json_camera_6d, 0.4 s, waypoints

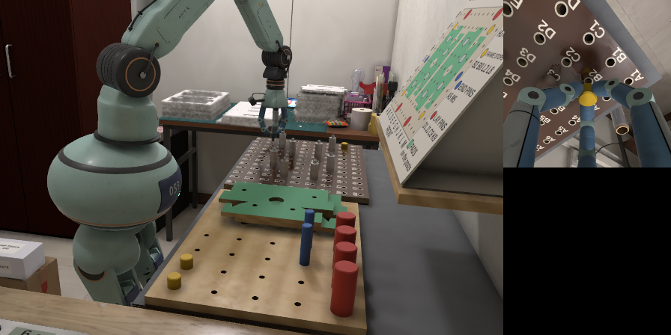R 71 -115 1522, -3 95 32, -7 -32 94, 15, tips 0 -14 145, 13 7 145, -15 9 145. Base. Camera 1311, 3 -95 -32
{"arm": {"position": [0.071, -0.115, 1.522], "rotation": [-0.997, -0.010, -0.079, -0.071, -0.322, 0.944], "gripper": 0.015, "thumb": [0.000, -0.014, 0.145], "index": [0.013, 0.007, 0.145], "middle": [-0.015, 0.009, 0.145]}, "base": [0.000, 0.000, 0.000]}

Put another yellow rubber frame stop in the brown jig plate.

{"arm": {"position": [0.068, -0.109, 1.524], "rotation": [-0.997, -0.010, -0.079, -0.071, -0.322, 0.944], "gripper": 0.023, "thumb": [0.000, 0.013, 0.127], "index": [-0.021, -0.011, 0.118], "middle": [0.018, -0.011, 0.117]}, "base": [0.000, 0.000, 0.000]}
